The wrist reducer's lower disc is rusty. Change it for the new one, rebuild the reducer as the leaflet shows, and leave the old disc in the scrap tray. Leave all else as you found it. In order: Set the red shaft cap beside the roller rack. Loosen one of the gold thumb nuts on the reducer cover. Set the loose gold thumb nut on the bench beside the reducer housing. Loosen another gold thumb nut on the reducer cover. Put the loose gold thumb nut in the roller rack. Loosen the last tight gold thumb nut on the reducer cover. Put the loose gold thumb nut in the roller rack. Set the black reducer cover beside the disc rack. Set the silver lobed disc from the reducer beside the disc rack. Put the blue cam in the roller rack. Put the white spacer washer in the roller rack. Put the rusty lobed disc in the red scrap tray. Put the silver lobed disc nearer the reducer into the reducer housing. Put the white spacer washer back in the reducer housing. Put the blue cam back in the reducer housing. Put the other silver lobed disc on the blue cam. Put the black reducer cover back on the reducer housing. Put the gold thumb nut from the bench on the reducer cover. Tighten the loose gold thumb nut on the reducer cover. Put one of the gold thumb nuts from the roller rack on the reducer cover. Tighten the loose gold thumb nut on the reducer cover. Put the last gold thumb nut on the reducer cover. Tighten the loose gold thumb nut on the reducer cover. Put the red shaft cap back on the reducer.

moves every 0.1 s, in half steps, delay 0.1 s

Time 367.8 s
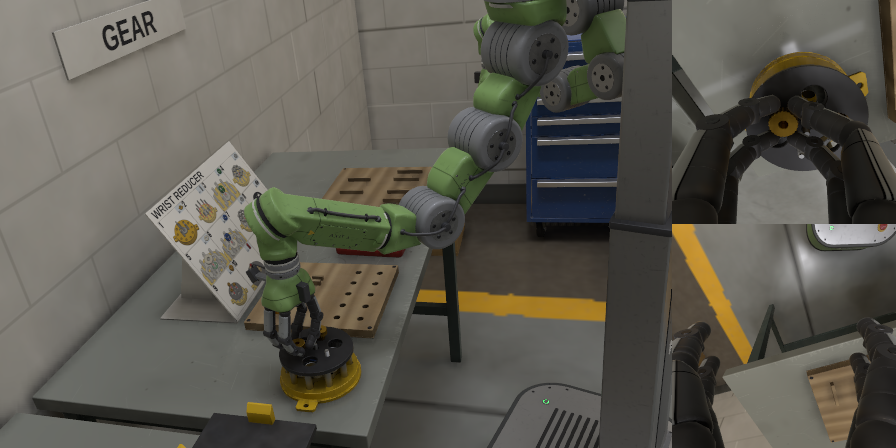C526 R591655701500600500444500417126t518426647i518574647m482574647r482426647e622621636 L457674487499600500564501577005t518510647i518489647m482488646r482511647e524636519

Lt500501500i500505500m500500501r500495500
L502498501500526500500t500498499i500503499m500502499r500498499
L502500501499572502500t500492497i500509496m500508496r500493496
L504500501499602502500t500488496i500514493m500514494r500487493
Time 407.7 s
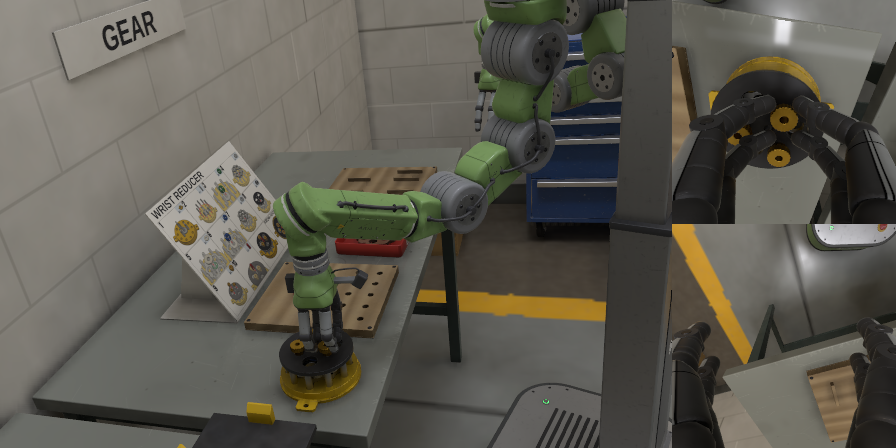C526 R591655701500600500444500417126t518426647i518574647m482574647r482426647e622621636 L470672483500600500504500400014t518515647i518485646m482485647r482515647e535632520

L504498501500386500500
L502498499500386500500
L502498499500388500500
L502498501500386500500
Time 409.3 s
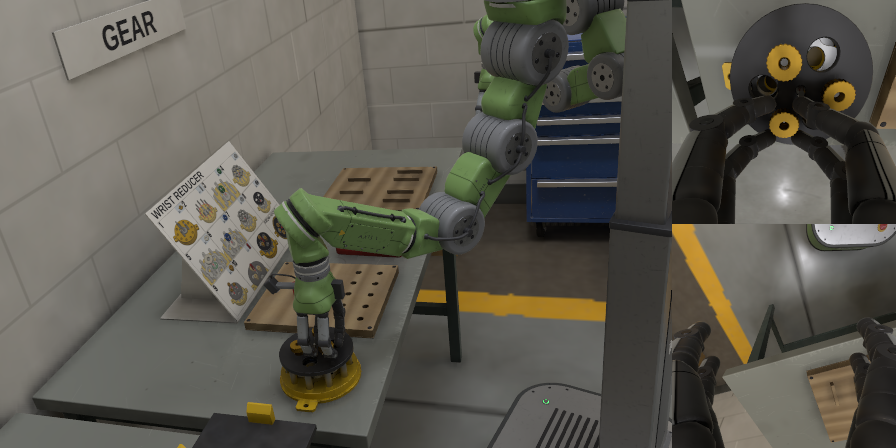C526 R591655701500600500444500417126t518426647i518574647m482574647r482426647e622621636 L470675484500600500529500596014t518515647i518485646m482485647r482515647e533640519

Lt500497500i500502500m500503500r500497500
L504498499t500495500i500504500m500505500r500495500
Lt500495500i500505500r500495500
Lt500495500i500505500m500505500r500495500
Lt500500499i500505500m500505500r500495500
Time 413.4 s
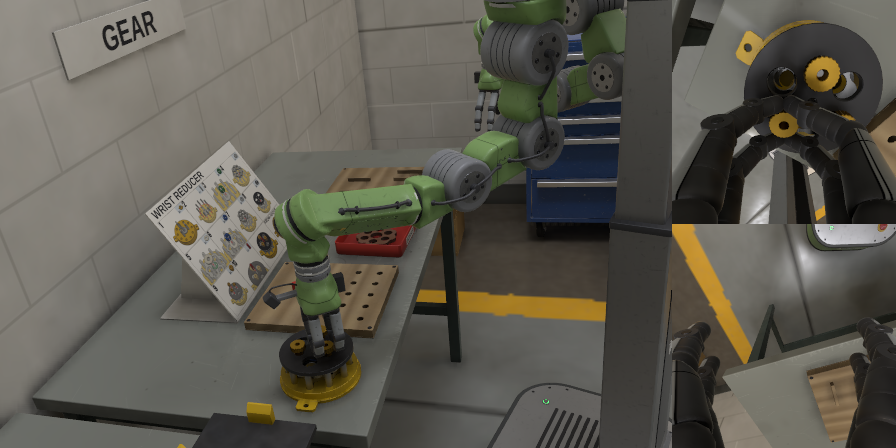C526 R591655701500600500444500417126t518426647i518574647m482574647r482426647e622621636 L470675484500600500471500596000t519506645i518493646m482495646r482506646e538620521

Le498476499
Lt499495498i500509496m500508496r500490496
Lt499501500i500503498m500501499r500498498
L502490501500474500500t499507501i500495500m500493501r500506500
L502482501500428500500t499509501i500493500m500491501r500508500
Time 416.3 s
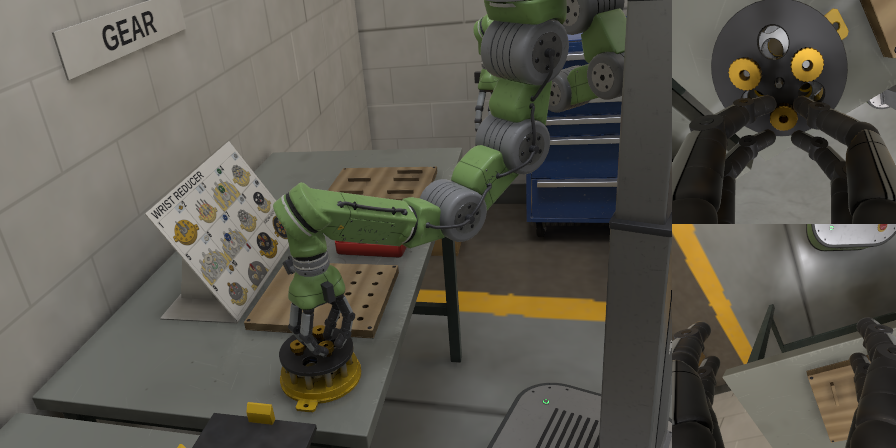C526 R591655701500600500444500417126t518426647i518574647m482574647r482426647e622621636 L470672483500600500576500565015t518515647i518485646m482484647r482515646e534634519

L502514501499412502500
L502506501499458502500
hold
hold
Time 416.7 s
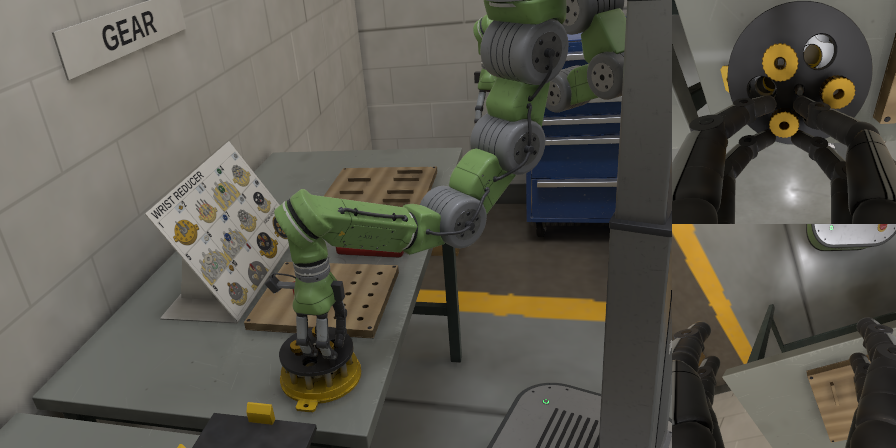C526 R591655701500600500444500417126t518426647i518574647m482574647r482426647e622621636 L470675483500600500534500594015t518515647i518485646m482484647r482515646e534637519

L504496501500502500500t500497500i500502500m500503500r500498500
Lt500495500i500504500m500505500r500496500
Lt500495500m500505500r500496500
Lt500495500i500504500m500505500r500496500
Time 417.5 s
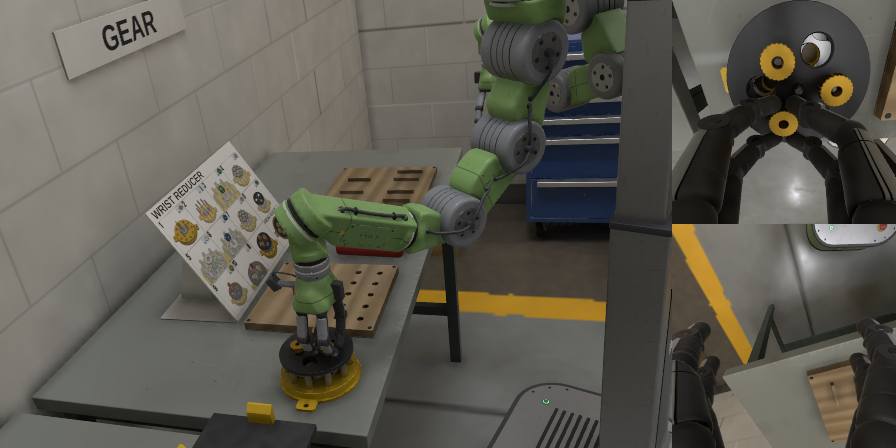C526 R591655701500600500444500417126t518426647i518574647m482574647r482426647e622621636 L470675483500600500542500591003t519508648i518489647m482492647r482509647e534637519

L502498501500610500500t500496498i500505498m500504498r500497499
L502498501500614500500t499493497i500513496m500510495r500491496
L502498501500614500500t499489495i500518493m500515492r500485493
L502498501500612500500t499488494i500519492m500517491r500483492
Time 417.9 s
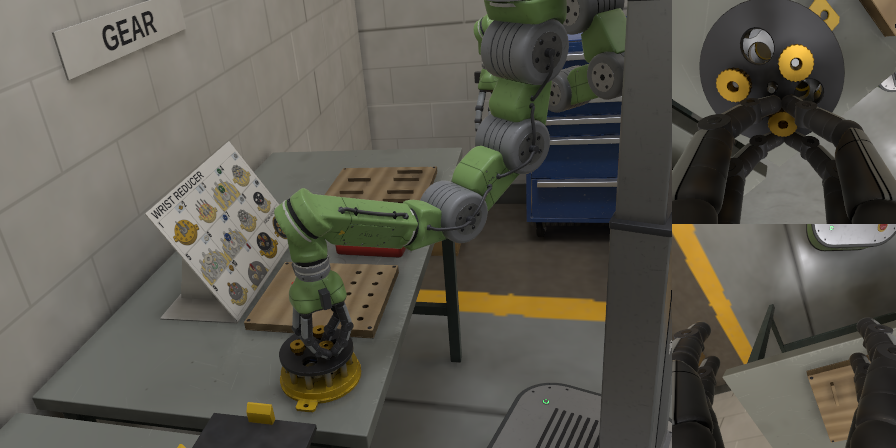C526 R591655701500600500444500417126t518426647i518574647m482574647r482426647e622621636 L470675483500600500598500520000t519504647i518491647m482495647r482507647e535634520

L504498501500612500500r500484492
L504498501500612500500
L504498501500614500500
L504498501500614500500
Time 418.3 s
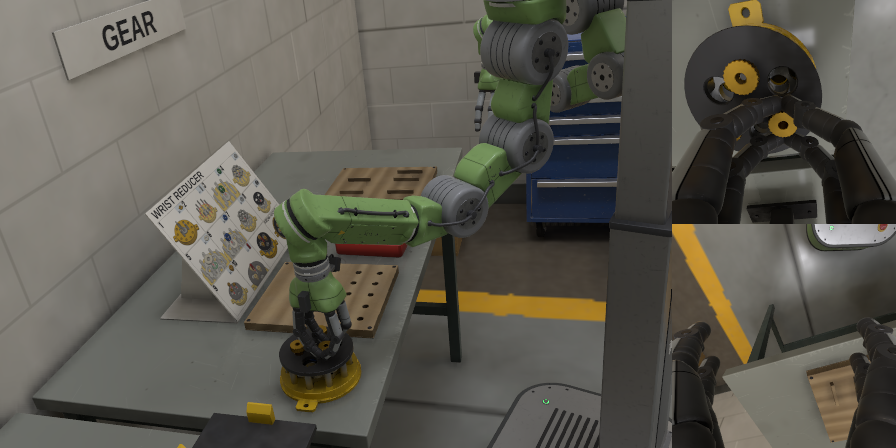C526 R591655701500600500444500417126t518426647i518574647m482574647r482426647e622621636 L470675483500600500585500447000t519503646i518492646m482495646r482506646e535632520

L504498501500612500500
L504498501500612500500
L504498501500614500500
L504498501500614500500
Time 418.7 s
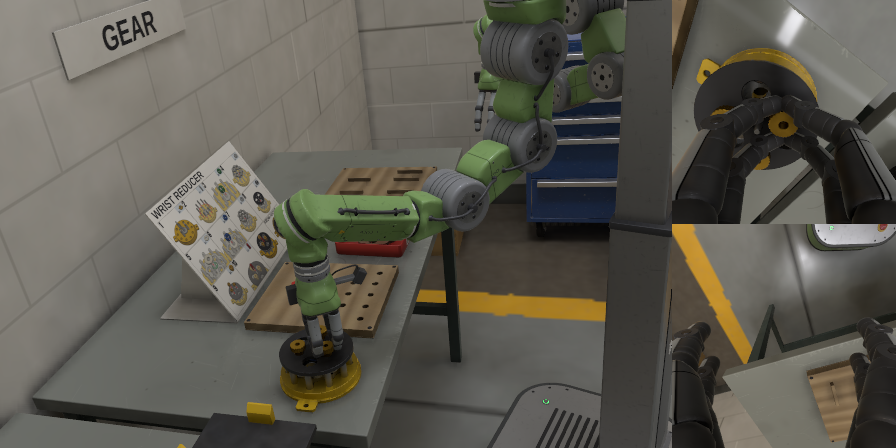C526 R591655701500600500444500417126t518426647i518574647m482574647r482426647e622621636 L470675483500600500504500400000t519503646i518492646m482495646r482506646e536629520

L504498501500612500500
L504498501500612500500
L504498501500614500500
L506498502500612500500
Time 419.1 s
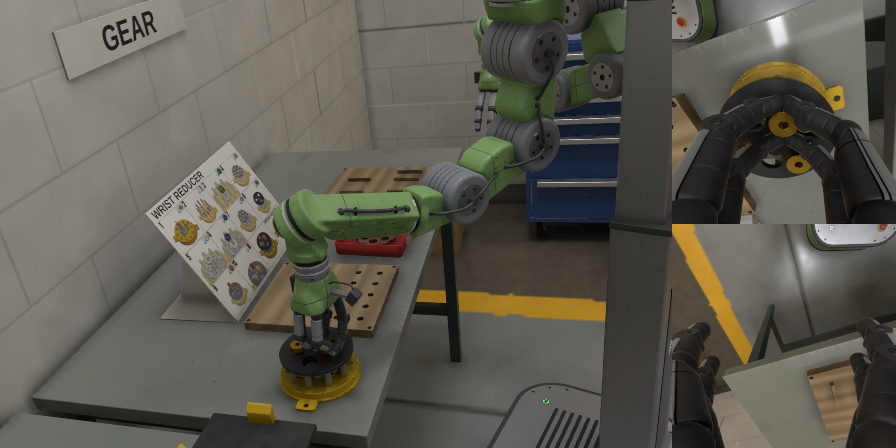C526 R591655701500600500444500417126t518426647i518574647m482574647r482426647e622621636 L470675484500600500426500432000t519504646i518492646m482495646r482507646e537625521

L504498499500612500500m500516492
L504498499500614500500
L504498499500614500500
L504498499499612502500
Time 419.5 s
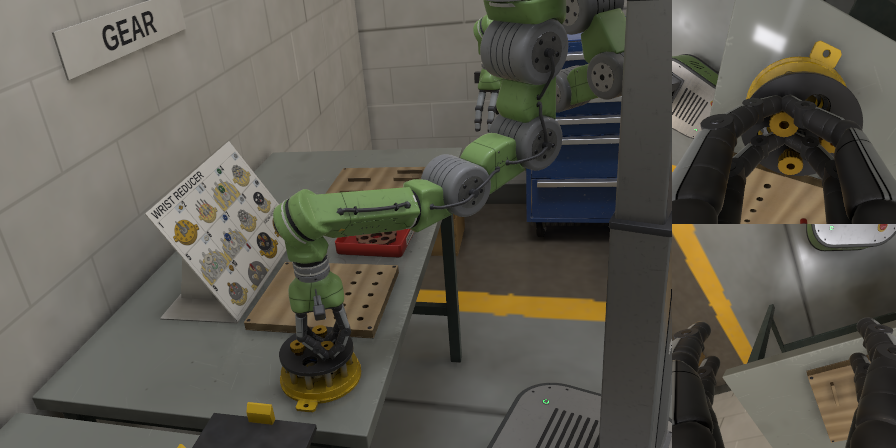C526 R591655701500600500444500417126t518426647i518574647m482574647r482426647e622621636 L470675484501600500401501512000t519504646i518492646m482496646r482507646e537622521

L504498499499612502500
L504498499500614500500
L504498501500614500500
L502498501500606500500
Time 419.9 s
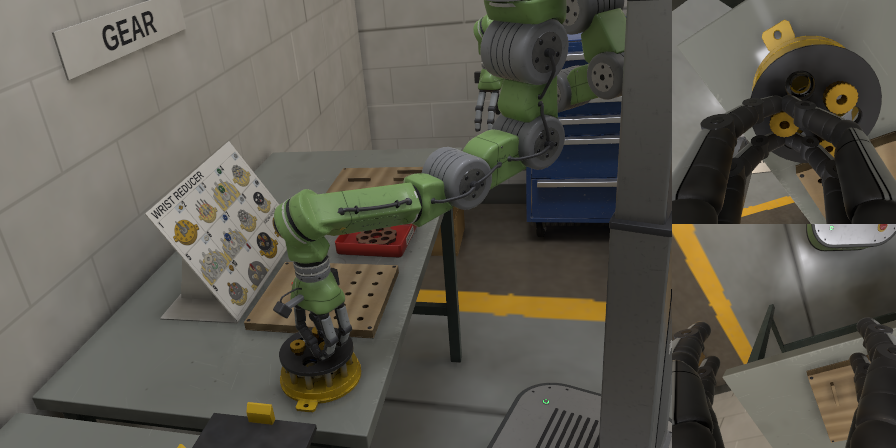C526 R591655701500600500444500417126t518426647i518574647m482574647r482426647e622621636 L470675483500600500436500577000t519504646i518492646m482496646r482507646e537619521

L504498501500564500500
L504498501500522500500
hold
hold
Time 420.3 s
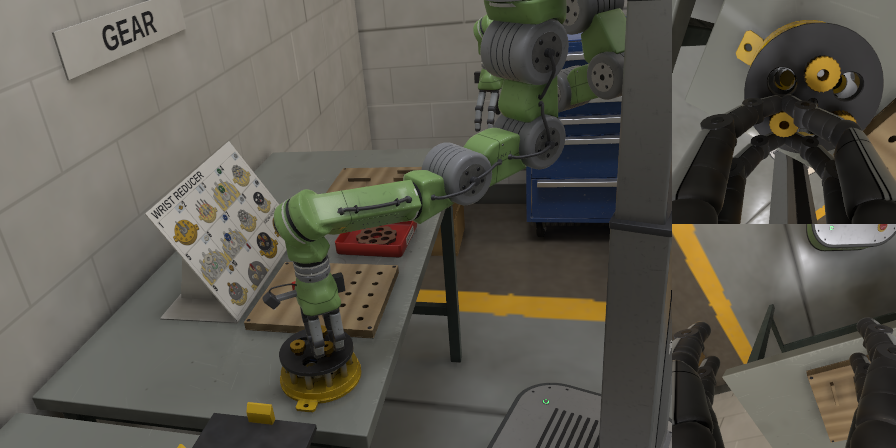C526 R591655701500600500444500417126t518426647i518574647m482574647r482426647e622621636 L470675483500600500471500596000t519503646i518492646m482496646r482507646e538617521

L504496501
L504494499500492500500t499495497i500511495m500510495r500490495
L504486499500452500500t499504499i500501498m500498498r500500498
L504480501500408500500t499510500i500494500m500490500r500507500
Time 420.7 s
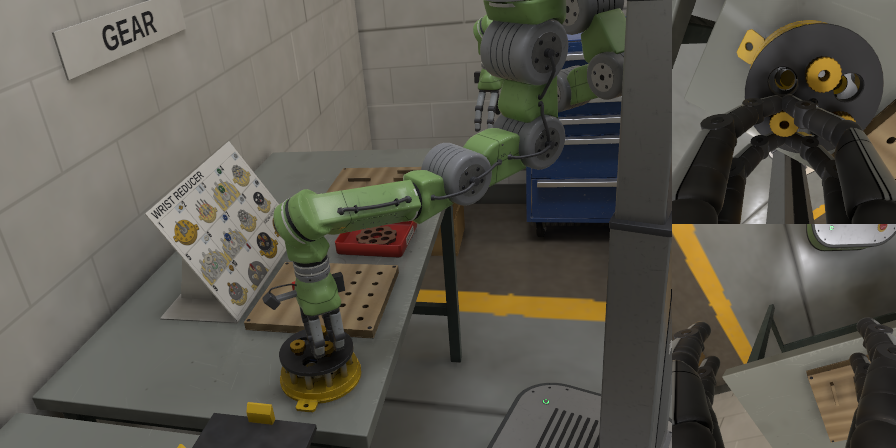C526 R591655701500600500444500417126t518426647i518574647m482574647r482426647e622621636 L471675483501600500457500590000t520506646i518492646m482495646r482507646e538617521

L502480501499390502500t499510500i500492500r500508500
L504486501499386502500t499508500i500492501m500491501r500508501
L504496501500386500500m500496501
L502500501500388500500t500501500i500499500r500501500
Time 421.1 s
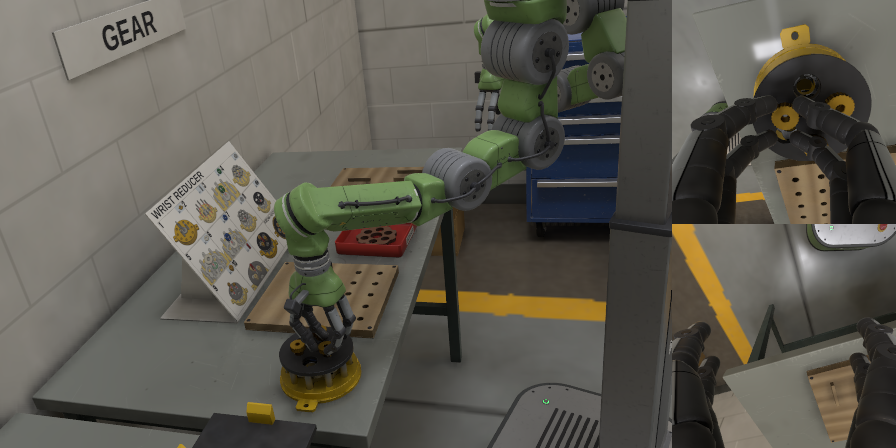C526 R592655701500600500444500417126t518426647i518574647m482574647r482426647e622621636 L471672484500600500407500537015t518516646i518485646m482485646r482515646e537620521

L500500500500388500500t500499500
L500500500500388500500
L502498501500388500500
L504498499500388500500
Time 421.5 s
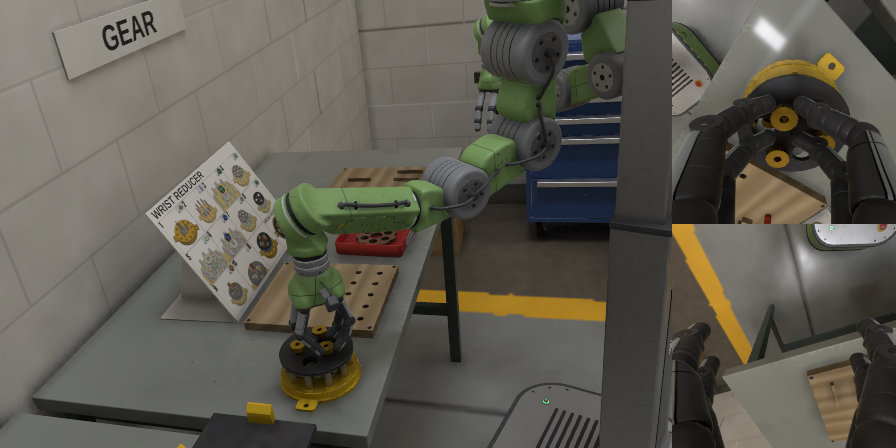C526 R591655701500600500444500417126t518426647i518574647m482574647r482426647e622621636 L470673484500600500411500454015t518515646i518485646m482484647r482515646e537624521

L504498499500388500500
L502498501500388500500
L502498501500388500500
L502498501500388500500
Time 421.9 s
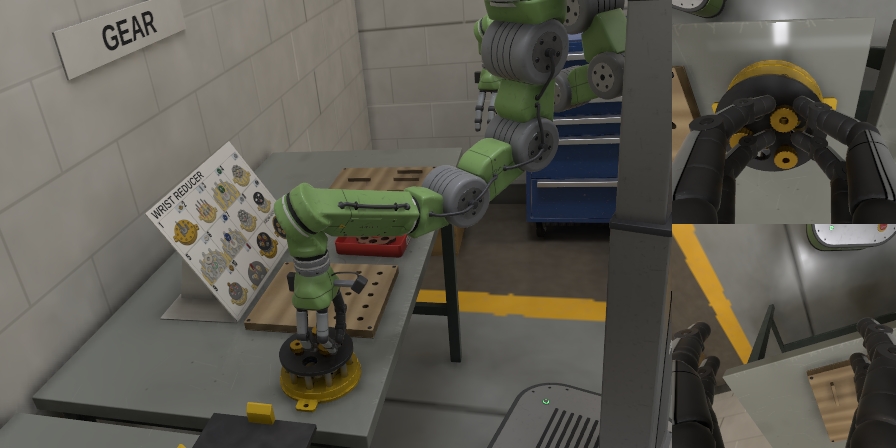C526 R591655701500600500444500417126t518426647i518574647m482574647r482426647e622621636 L471672483500600500487500401015t518515646i518485646m482484647r482515646e536628520

L502500501500388500500
L502498501500390500500
L504498501502390501500
L502498501499388502500
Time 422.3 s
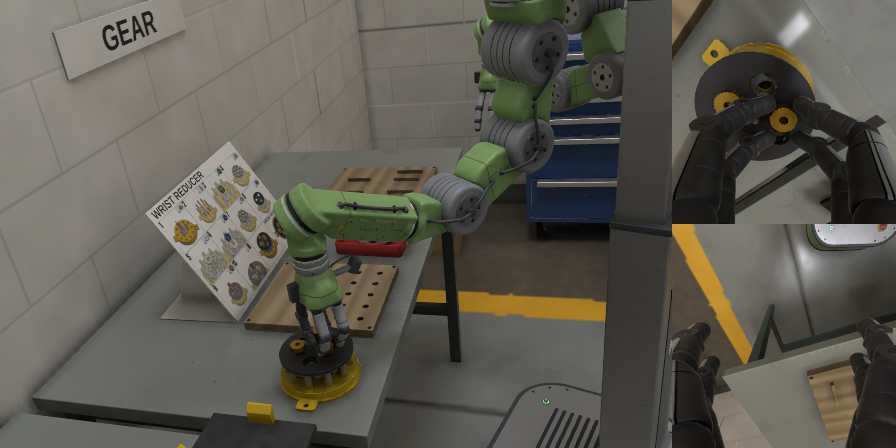C526 R591655701500600500444500417126t518426647i518574647m482574647r482426647e622621636 L471673484500600500567500425015t518515646i518485646m482484647r482515646e535632520

L502498499500388500500
L502498501500388500500
L502498501500388500500e498504499
L502498501500390500500e500498500
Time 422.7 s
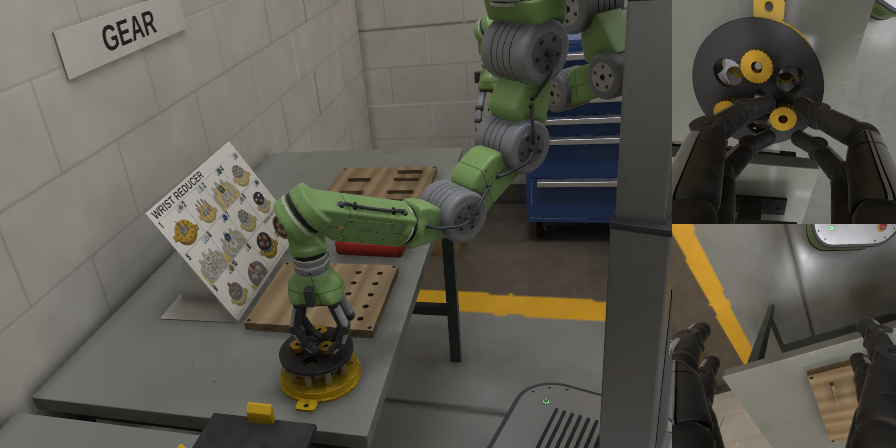C526 R591655701500600500444500417126t518426647i518574647m482574647r482426647e622621636 L470673483500600500600500502015t518515646i518485646m482484647r482515646e534634519

L504498501500388500500e500498500
L504500501499388502500e500502500
L502508501499388502500
L502516501500396500500
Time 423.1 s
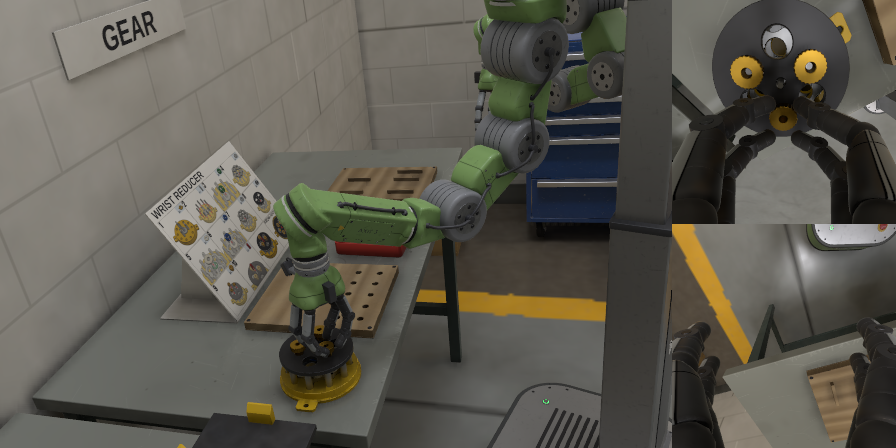C526 R591655701500600500444500417126t518426647i518574647m482574647r482426647e622621636 L471673483500600500572500569015t518515646i518485646m482484647r482515646e534634519

L502510501500436500500
L502502501499478502500
hold
hold
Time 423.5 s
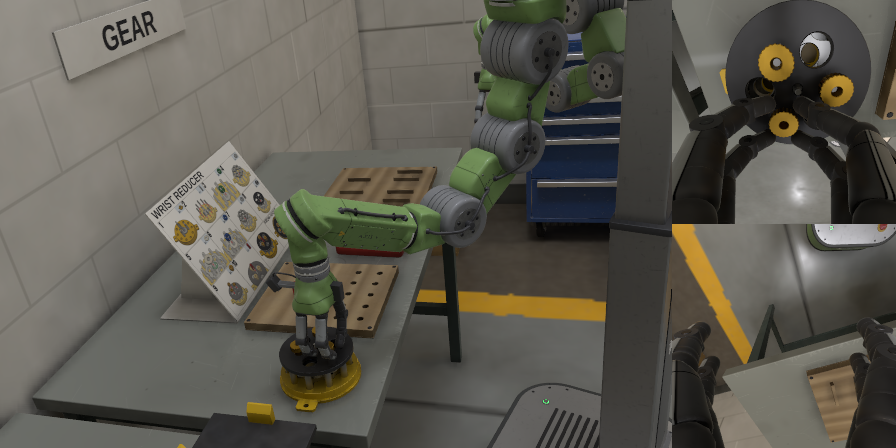C526 R591655701500600500444500417126t518426647i518574647m482574647r482426647e622621636 L470675483500600500539500592015t518515646i518485646m482484647r482515646e534637519

Lt500498500i500502500m500503500r500498500
Lt500496500i500505500m500505500r500496500
Lm500505500r500496500
Lt500496500i500505500m500506500r500496500
Lt500496500i500505500m500506500r500496500
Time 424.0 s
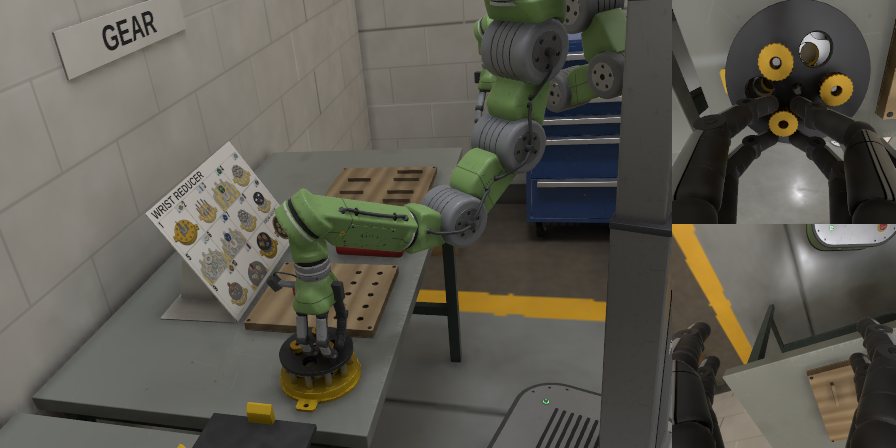C526 R591655701500600500444500417126t518426647i518574647m482574647r482426647e622621636 L470675484500600500539500592008t518512646i518488647m482488647r482512646e534637519

L504498499500508500500t500496500i500505500m500506500r500496500
L504498501500548500500t500501500i500499500m500501499r500495500
L504498501500590500500t500497499i500505498m500505498r500496499
L504498501500608500500t500491496i500516493m500515493r500487494
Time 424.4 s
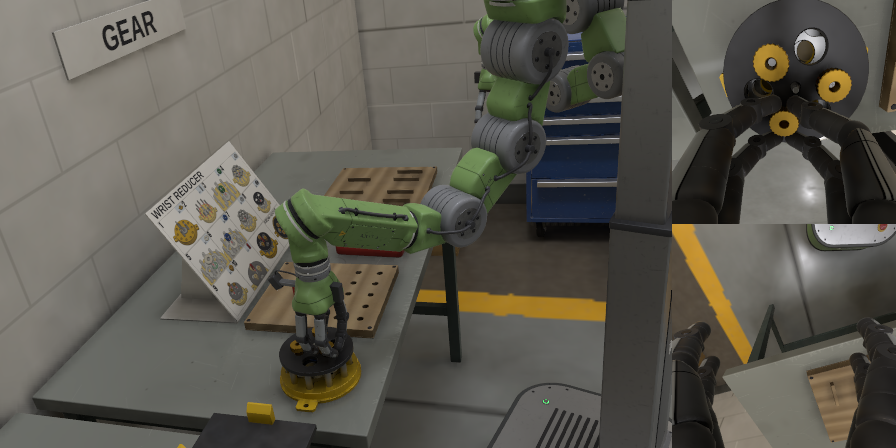C526 R591655701500600500444500417126t518426647i518574647m482574647r482426647e622621636 L470675483500600500554500584004t519509647i518490648m482492647r482509647e534637519

L502498501500612500500t500484493i500525488m500523488r500480489
L502498501500612500500t500484492i500526486m500525486r500477487
L504496501500612500500
L504496501500612500500
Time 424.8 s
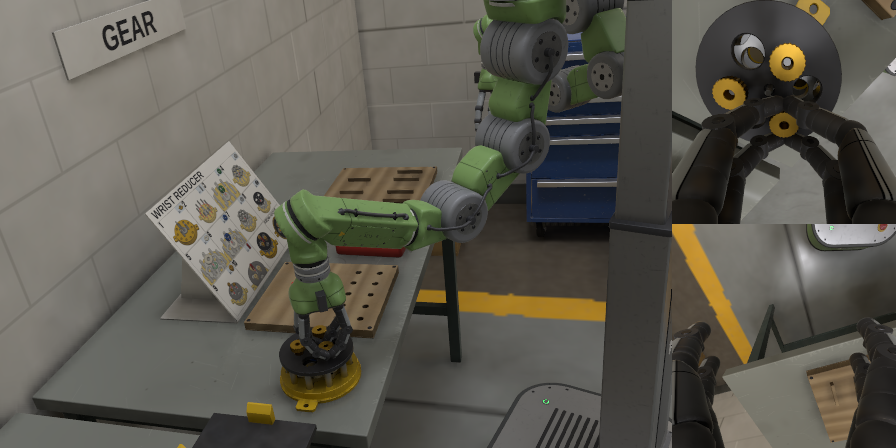C526 R591655701500600500444500417126t518426647i518574647m482574647r482426647e622621636 L470675483500600500600500506000t519505645i518493646m482496646r482506646e535634520

L504496501500612500500
L506496502500612500500
L506496502500612500500
L504496501500612500500
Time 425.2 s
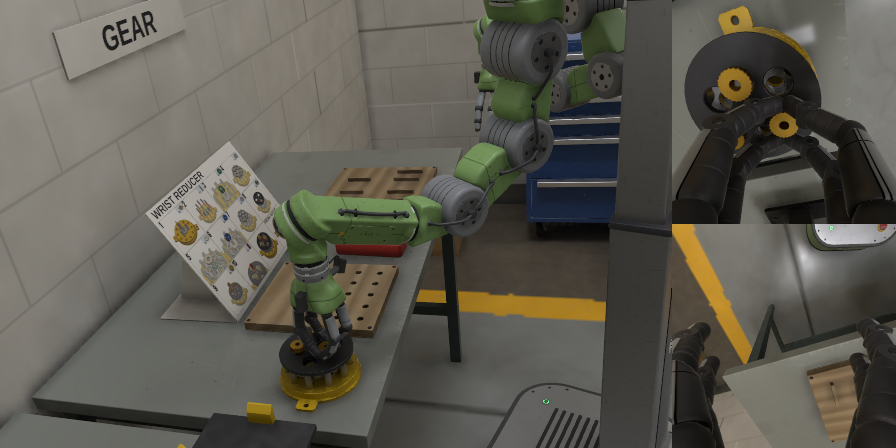C526 R591655701500600500444500417126t518426647i518574647m482574647r482426647e622621636 L470675483500600500570500428000t519504645i518493646m482496646r482506646e536631520

L504496501500612500500
L506496500500612500500
L504496499500612500500
L504496499499612502500
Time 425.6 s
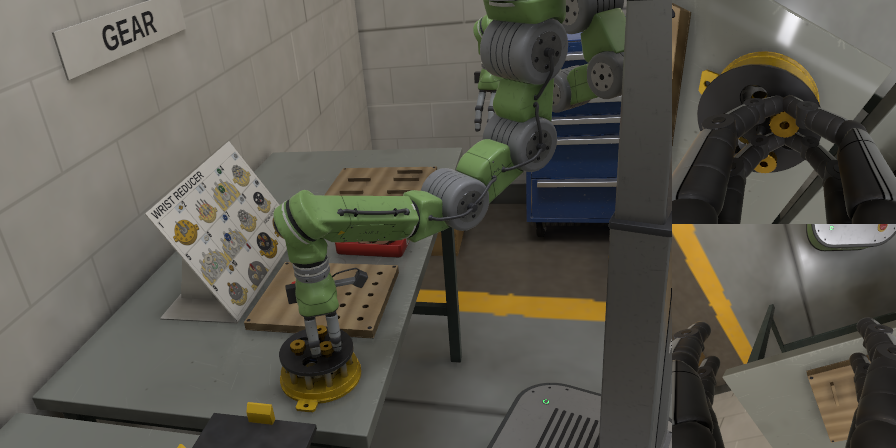C526 R591655701500600500444500417126t518426647i518574647m482574647r482426647e622621636 L470675484500600500502500400000t519505645i518494646m482496646r482507646e536629520

L504496499499612502500
L504496499500612500500
L504496499500612500500
L504496499499612502500
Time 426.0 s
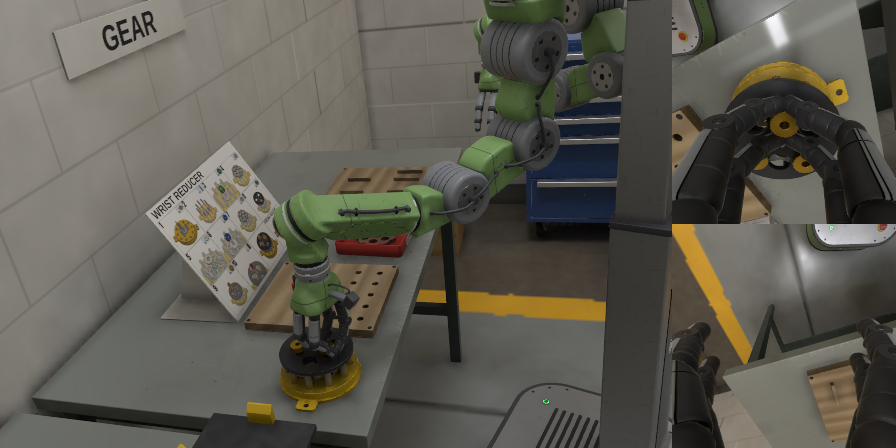C526 R591655701500600500444500417126t518426647i518574647m482574647r482426647e622621636 L470675484500600501425501433000t519505645i518494646m482496646r482507646e537625521

L504496499499612502500
L504496499500612500500
L502496499500612500500
L502496501499614502500
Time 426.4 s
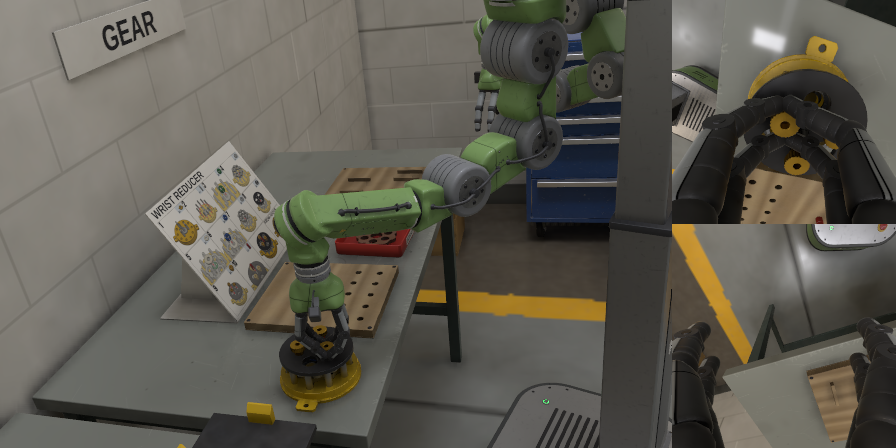C526 R591655701500600500444500417126t518426647i518574647m482574647r482426647e622621636 L471676484501600501403500523000t520505645i518494646m482496646r482507646e537621521

L502496501499612502500
L502496501499612502500
L502496501500604500500
L502496501500566500500r500476487
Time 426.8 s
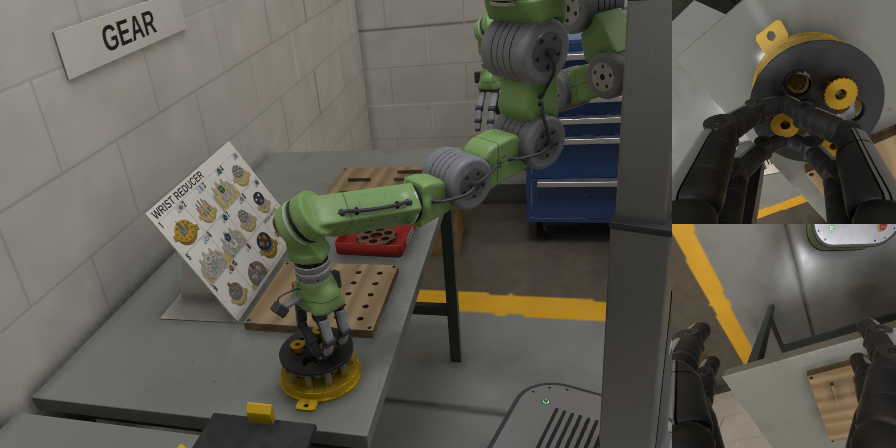C526 R591655701500600500444500417126t518426647i518574647m482574647r482426647e622621636 L471676483500600500453500588000t520501643i518493646m482500644r482508646e538618521

Li500524487
hold
hold
L503496505t499494497i500523488m500516491r500477488
L503494505t499502500i500512493m500504496r500488493
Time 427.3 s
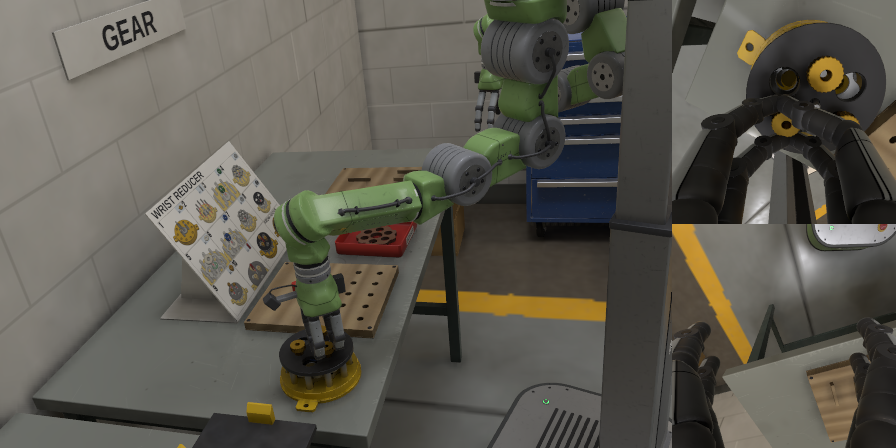C526 R591655701500600500444500417126t518426647i518574647m482574647r482426647e622621636 L471675483500600500471500596000t521500643i518491647m482500644r482509647e537617521

Lt499512503i500498498m500490501r500502498
L501494502t499515504i500493500m500485502r500507500
L501490502i500493500
L502488501t498509502i500494500m500488502
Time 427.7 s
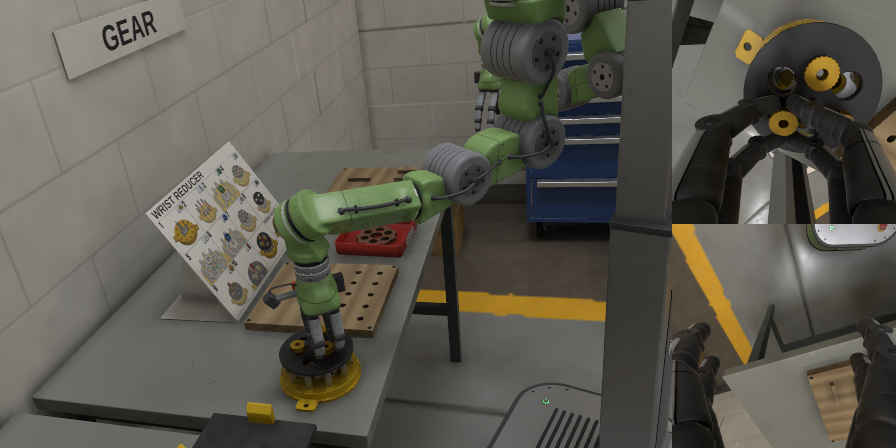C526 R591655701500600500444500417126t518426647i518574647m482574647r482426647e622621636 L470674484500600500471500596012t520514646i518486647m482488646r482514646e537617521

L504490501t499503500i500497500m500494501
L504490499t499501500i500499500m500498500
Lt500499500
Lm500501500
